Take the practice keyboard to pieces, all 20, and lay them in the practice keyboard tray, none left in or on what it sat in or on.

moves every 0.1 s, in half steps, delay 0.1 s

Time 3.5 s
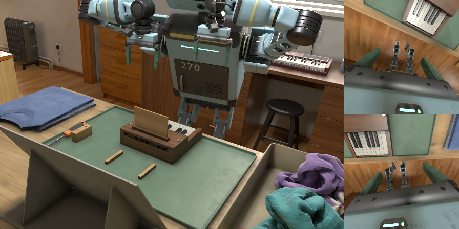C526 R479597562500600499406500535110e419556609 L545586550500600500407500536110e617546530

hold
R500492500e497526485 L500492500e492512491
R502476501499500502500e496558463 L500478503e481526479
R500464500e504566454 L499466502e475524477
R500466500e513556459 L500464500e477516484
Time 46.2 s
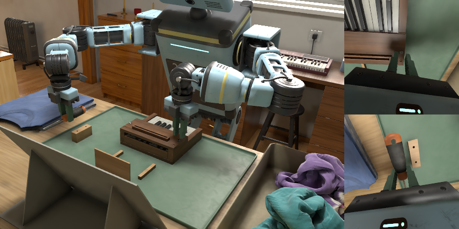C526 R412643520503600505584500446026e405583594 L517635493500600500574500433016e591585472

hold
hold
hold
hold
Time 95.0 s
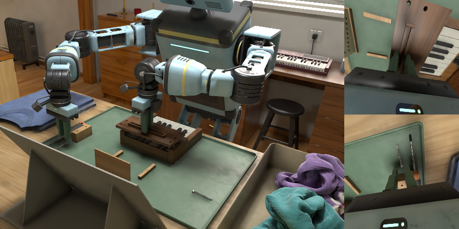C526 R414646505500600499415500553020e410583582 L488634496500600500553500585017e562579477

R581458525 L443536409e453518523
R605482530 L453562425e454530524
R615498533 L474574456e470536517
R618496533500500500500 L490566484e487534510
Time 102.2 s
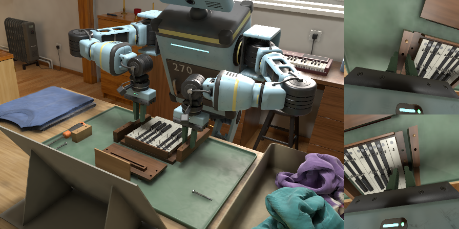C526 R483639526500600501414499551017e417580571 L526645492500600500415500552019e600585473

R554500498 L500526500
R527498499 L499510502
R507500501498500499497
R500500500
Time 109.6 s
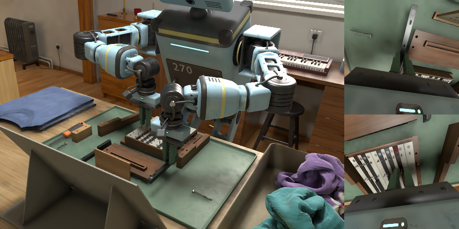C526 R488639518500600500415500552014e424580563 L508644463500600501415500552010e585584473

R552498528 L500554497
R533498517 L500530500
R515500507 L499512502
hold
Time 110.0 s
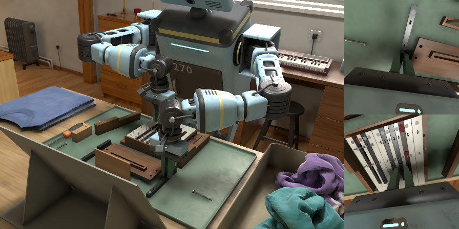C526 R498639523500600500415500552014e429580558 L508654462500600500415500553010e584589473

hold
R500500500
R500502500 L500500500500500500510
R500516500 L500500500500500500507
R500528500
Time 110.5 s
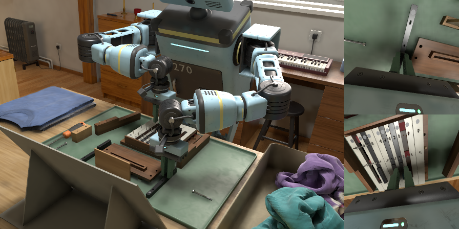C526 R498639523500600500415500552014e429581558 L508654462500600500415500553015e583589473

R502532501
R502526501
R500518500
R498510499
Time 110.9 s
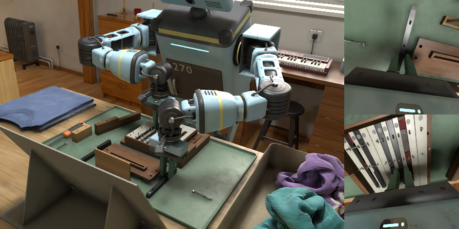C526 R498645523500600500415500552014e430584558 L508654462500600500415500553017e583589473

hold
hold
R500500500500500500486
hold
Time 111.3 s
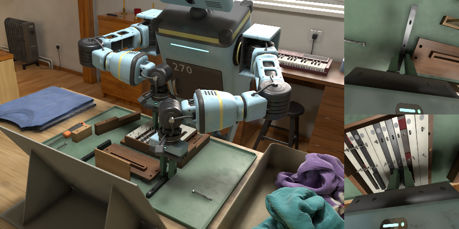C526 R498646523500600500415500552014e430585558 L508654462500600500415500553017e583589473

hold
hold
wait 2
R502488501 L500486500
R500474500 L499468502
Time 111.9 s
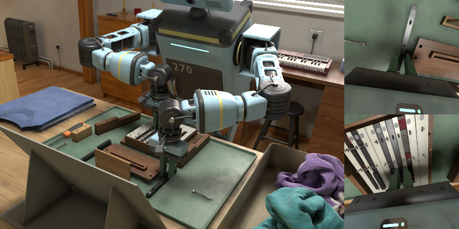C526 R498646523500600500415500552010e430585558 L508654462500600500415500553017e583589473

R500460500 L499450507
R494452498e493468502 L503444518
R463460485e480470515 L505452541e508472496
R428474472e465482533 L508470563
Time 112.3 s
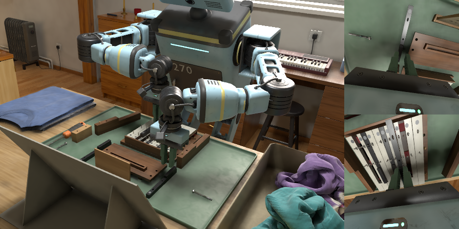C526 R495637522500600500415500552010e428579560 L509642466500600500415500553017e585584473

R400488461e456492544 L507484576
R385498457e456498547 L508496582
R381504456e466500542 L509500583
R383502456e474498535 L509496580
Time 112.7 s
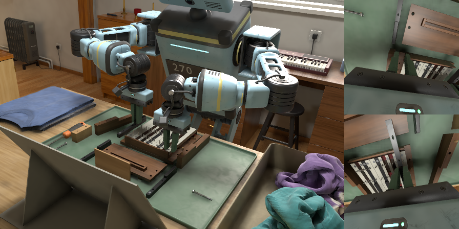C526 R475635514500600500415500552010e420578567 L510640481500600499415500553017e586583472

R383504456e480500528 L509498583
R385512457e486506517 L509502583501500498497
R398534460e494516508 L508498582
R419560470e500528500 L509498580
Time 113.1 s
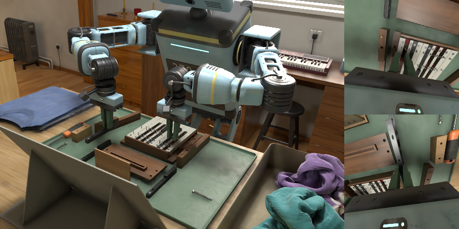C526 R450637504500600500415500552010e416579573 L512640499500600499415500553014e585583473

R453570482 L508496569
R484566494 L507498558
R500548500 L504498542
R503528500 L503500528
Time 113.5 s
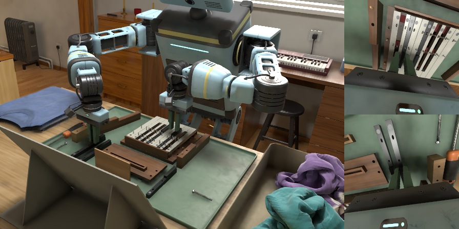C526 R442651501500600500415500552010e416585573 L513639513500600499415501553014e580584473

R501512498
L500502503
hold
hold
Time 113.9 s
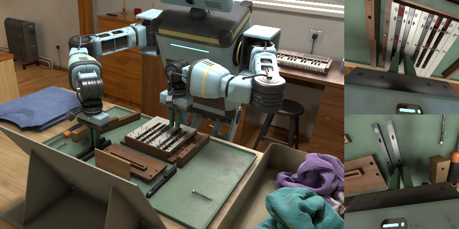C526 R442653501500600500415500552010e416587573 L514639515500600500415500553014e578584473

R500500500
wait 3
R500500500500500500510 L500516500
R500500500500500500507 L501530498
L501534498
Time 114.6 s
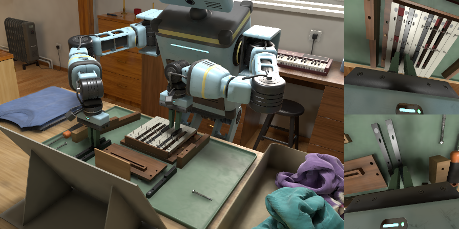C526 R442653501500600500415500552020e416587573 L514642515500600500415501553014e578586474

L500526500
L500518500
L500510500
hold
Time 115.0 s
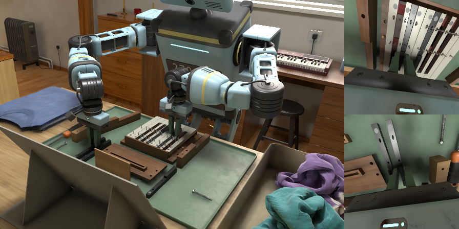C526 R442653501500600500415500552017e416587573 L514646515500600500415500553014e578589474

L500502500
L500500500502500501486
hold
hold
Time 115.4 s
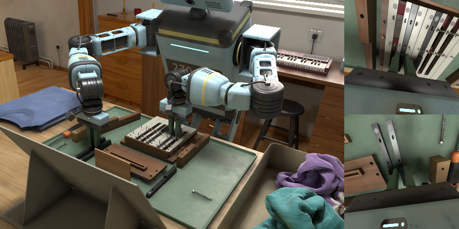C526 R442653501500600500415500552017e416587573 L514647515500600500415500553014e579589474

hold
hold
L500500500
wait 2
R500486500 L500488500
R503470500 L500474500
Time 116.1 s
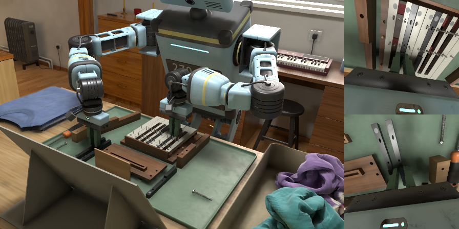C526 R442653501500600500415500552017e416587573 L514647515500600500415500553010e579589474

R512448502 L500460500
R523440506 L501452493
R550452515 L501458462
R575474523 L500474425
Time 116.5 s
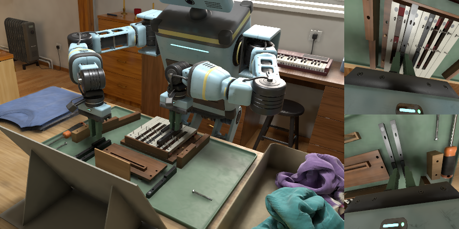C526 R444643502500600500415500552017e416583573 L514639515500600500415500553010e579585473

R591490525e511490483 L499490398e543484494
R591494525 L500498383
R591496528 L499502378
R591498528 L501504379
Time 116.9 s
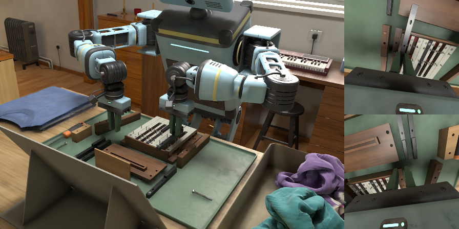C526 R462640507500600500415500552017e418581570 L514636495500600501415499553010e587582472

R592498527 L501504379
R589498527501500498497 L501510382e503498500
R589498527 L499536398e494508501
R589498527 L498562421
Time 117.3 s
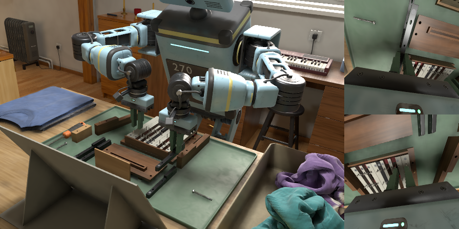C526 R481639513500600500415500552014e423582564 L514637469500600501415499553010e591582472

R582500523e538496464 L500572456
R569498520 L500564484497502500500
R551498516 L498546499
R532498511 L499528502
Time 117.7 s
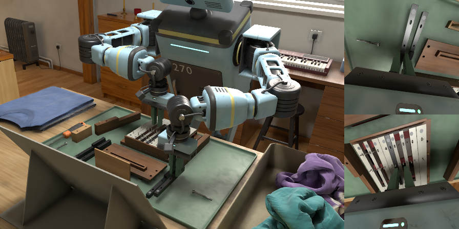C526 R500639519500600500415500552014e433581555 L514652458500600501415500553010e589589473

R515500504 L499512502
hold
hold
R500500500
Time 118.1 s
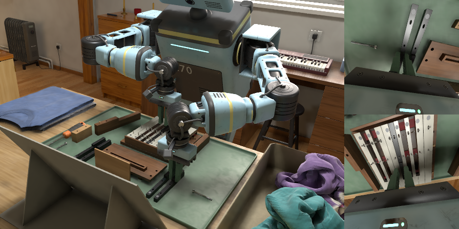C526 R503639520500600500415500552014e434582555 L514654458500600500415500553010e589590473

R500502500 L499500502500500500510
R500514500 L499500502500500500507
R500528500
R500532500
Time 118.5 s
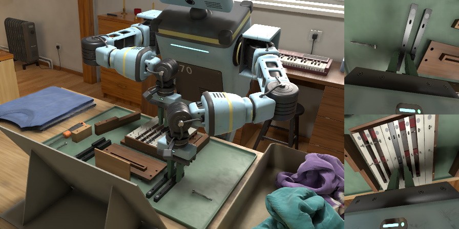C526 R503641520500600500415500552014e434582555 L514654458500600500415500553017e589590473

R500528500499500502500
R500518500
R502510501
hold
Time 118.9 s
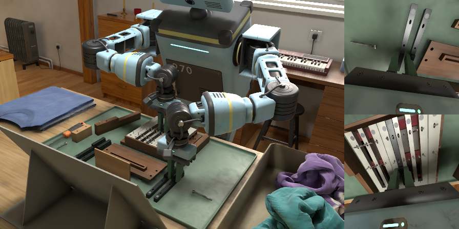C526 R503646520500600500415500552014e434586555 L514654458500600500415500553017e589590473

hold
R500500500500500500486
hold
hold
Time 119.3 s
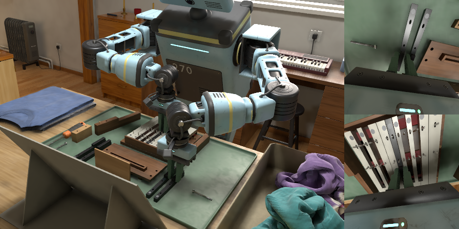C526 R503646520500600500415500552010e434586555 L514654458500600500415500553017e589590473

hold
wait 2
R500488500 L500484500
R500474500 L500468500
R498458499 L501452506
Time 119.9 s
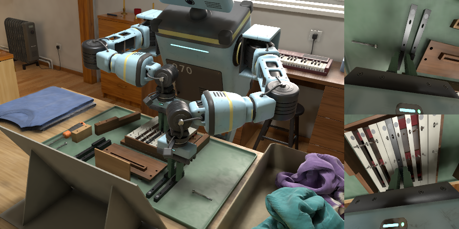C526 R503645520500600500415500552010e434586555 L514652458500600500415500553017e589589473

R493452502 L500450516
R469460519 L501458537e507476498
R441474540 L502474561e507480498
R416488555e427488570 L501486574
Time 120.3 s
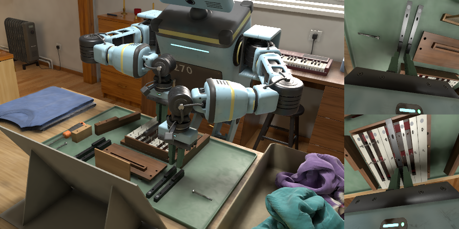C526 R497635524500600499415500552010e428580559 L514642466500600500415500553017e591583472

R404500563e420494587 L500494578500500500503
R401504566e423496600 L502496577
R405512565 L502498577
R419538555 L500498575
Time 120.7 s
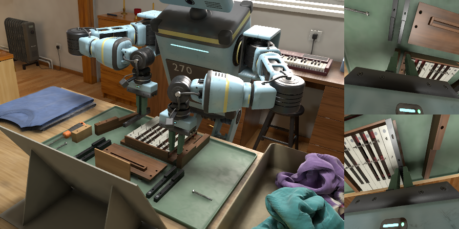C526 R478636536500600499415500552010e415579574 L514641480500600499415500553020e591583472

R439564543 L500500572
R465570523 L502500561
R488562508 L503498549
R500544500 L502498535
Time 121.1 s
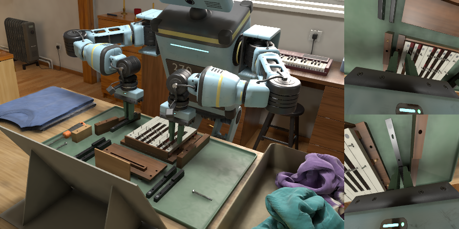C526 R467650543500600500415500552010e407587591 L515641496500600499415500553020e588584473

R501524498 L499500523
R500510500 L498500512
R500504500 L500500503
hold
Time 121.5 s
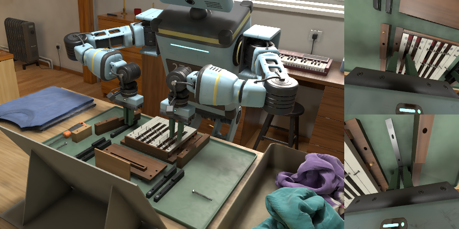C526 R467653543500600500415500552010e407589591 L514641499500600500415500553020e587585473

hold
R500500500500500500510 L500522500
R500500500500500500507 L500542497
R500500500 L501544498
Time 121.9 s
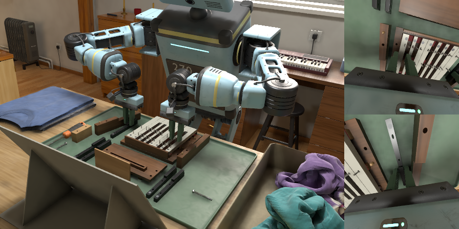C526 R467653543500600500415500552020e407589590 L515644499500600500415500553020e587586473

L500530500
L500518500
L500510500
hold
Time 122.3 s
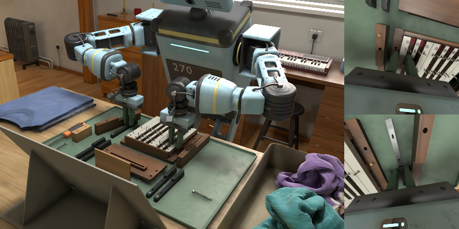C526 R467653543500600500415500552017e407589590 L515649498500600500415500553020e587590473

hold
L500500500500500500480
hold
hold
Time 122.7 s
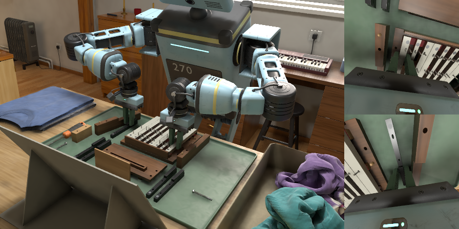C526 R467653543500600500415500552017e407589590 L514650499500600500415500553016e587590473

hold
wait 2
R500484500 L500488500
R501466498e498476496 L500474500
R507448488e503466484 L500460500e500472497
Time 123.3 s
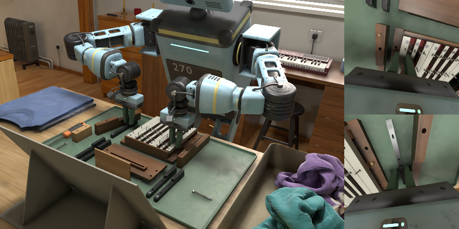C526 R467651543500600500415500552017e407589591 L514648499500600500415500553015e587590473

R519440474e512468466 L507452495
R535454448e525478441 L540460476
R548478429501500498497e539488421 L578482455
R556492419500500500497 L598518444
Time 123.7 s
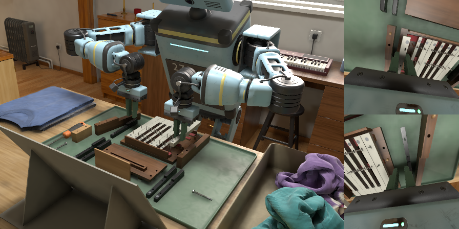C526 R472641536500600500415500552016e409582583 L520640495500600499415500553015e591584472

R559496419500500500500 L594552448
R553498427 L559572469
R545498436 L523574488
R531498453 L503554497
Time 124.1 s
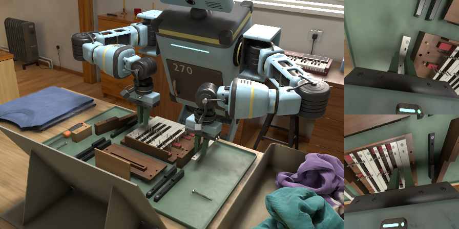C526 R485640519500600501415500552014e421582566 L536651487500600500415500553015e612587475

R520500470 L500530500
R510500485
L499502502
hold
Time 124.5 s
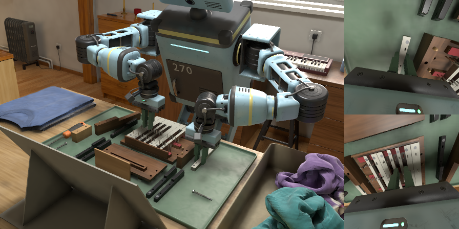C526 R489640513500600500415500552014e427583560 L536657487500600500415500553015e612591476

hold
R500524500 L500500500500500500510
R500544500 L500500500500500500507
R500544500
R500530500e503508500 L500500500
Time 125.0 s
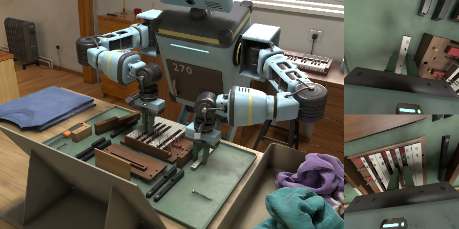C526 R489644513500600500415500552014e427585560 L536657487500600500415500553022e612591476

R500518500
R500508500
R500504500
R500502500
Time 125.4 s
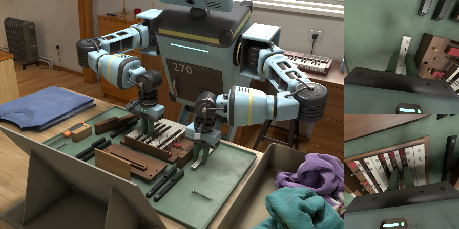C526 R489649513500600500415500552014e428587560 L536657487500600500415500553022e612591476

R500500500500498500486
hold
R500500500500500500500
hold
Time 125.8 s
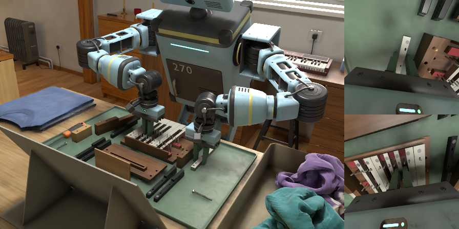C526 R489649513500600500414500552008e428587560 L536657487500600500415500553022e612591476

hold
hold
R500488500 L500482500
R500474500 L500466500
R500458500 L499458502e498474496
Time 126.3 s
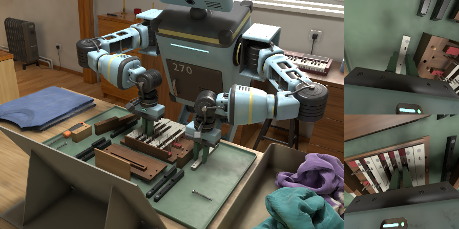C526 R489648513500600500415500552008e428587560 L536654487500600500415500553022e612590476

R495452503 L495458503
R469458521 L486454507
R439470540 L476456514500500500497
R415486557 L462468521
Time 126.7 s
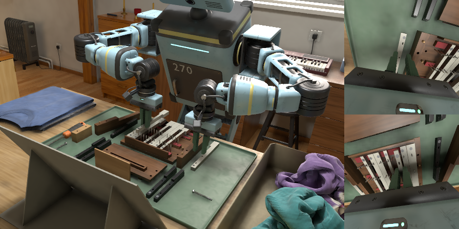C526 R484639516500600500415500552008e425582562 L535645488500600500415500553021e611586475

R404498566e431492593 L454480527
R402504569e436492603 L450490529
R402502569e444494609 L450494529500500500497
R400504571e453498614 L450498529
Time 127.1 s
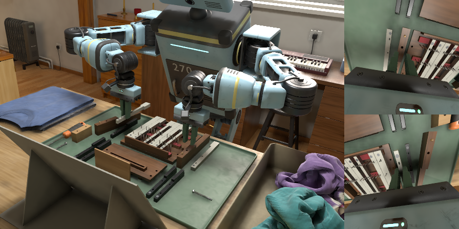C526 R461638532500600499415501552008e407580588 L523641494500600500415500553016e597584473

R403510568e464500613 L452500527
R420536556 L454498524
R444564540 L461498522
R469574521 L469500519
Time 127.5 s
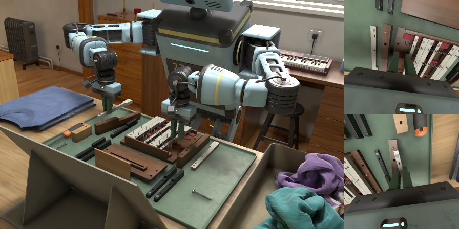C526 R444646544500600500415500552008e401583608 L514641499500600500415500553016e586585473

R489564507 L473498514
R500544500 L481498510
R503526500 L488500508
R501510498500500500500 L495500503
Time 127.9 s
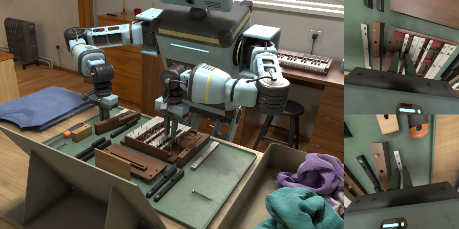C526 R442656544500600500415500552008e402588609 L509640502500600500415500553016e581585473

hold
hold
R500500500
R500500500500500500510 L500504500
R500500500500500500507 L500524500
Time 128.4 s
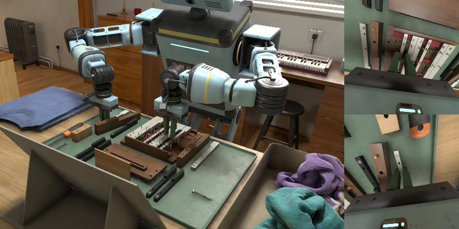C526 R442656544500600500415500552008e402588609 L509640502500600500415500553016e580585473

L500544500501498498500
R500500500 L500544500e499516502
L500530500500500500500
L500516500
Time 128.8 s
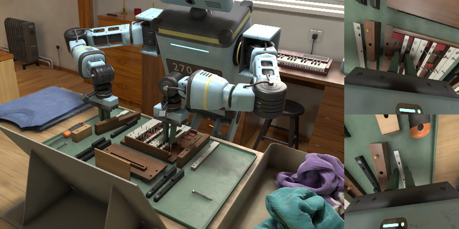C526 R442656544500600500415500552015e402588609 L509648502500600500415500552016e580589474

L502510501
hold
L500502500
L500500500500500500484
